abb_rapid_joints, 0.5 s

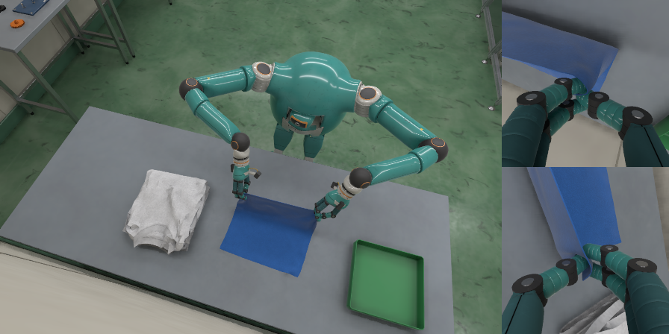R joints 115 75 -83 114 -104 61 -97, 583 -158 163, 52 19 -83, 85 -24 47, 0, tips 0 -5 143, 12 5 145, -12 6 145. L joints 108 77 -74 110 -92 57 158, 582 154 163, 43 -34 -84, -3 92 -39, 0, tips 0 -1 142, 12 -3 146, -12 -1 144. Torso joints 404. Base. Camera 992 -12 1218, -45 -13 -88, -29 96 1
T_ROB_R: MoveAbsJ [115.4,75.4,-82.9,114.3,-103.6,60.5,-97.4], vmax, fine, tool0;
T_ROB_R: g_MoveTo 0.0;
T_ROB_R: Set_thumb [0.0,-4.8,143.5];
T_ROB_R: Set_index [11.5,4.8,145.2];
T_ROB_R: Set_middle [-11.5,6.2,145.4];
T_ROB_L: MoveAbsJ [107.7,76.8,-74.2,109.8,-92.5,57.3,158.1], vmax, fine, tool0;
T_ROB_L: g_MoveTo 0.0;
T_ROB_L: Set_thumb [0.0,-1.3,142.0];
T_ROB_L: Set_index [11.5,-3.3,145.7];
T_ROB_L: Set_middle [-11.5,-0.7,144.5];
Set_torso [404.5];
Set_base [0.0,0.0,0.0];

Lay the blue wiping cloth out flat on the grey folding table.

T_ROB_R: MoveAbsJ [111.9,76.3,-85.6,121.3,-107.5,59.7,-89.8], vmax, fine, tool0;
T_ROB_R: Set_thumb [0.0,7.5,136.7];
T_ROB_R: Set_index [11.5,-3.5,140.9];
T_ROB_R: Set_middle [-11.5,-4.3,141.1];
T_ROB_L: MoveAbsJ [104.9,78.4,-78.0,118.4,-99.2,56.0,161.0], vmax, fine, tool0;
T_ROB_L: Set_thumb [0.0,-9.6,137.1];
T_ROB_L: Set_index [11.5,6.8,140.8];
T_ROB_L: Set_middle [-11.5,6.7,141.1];
Set_base [0.0,0.1,0.0];
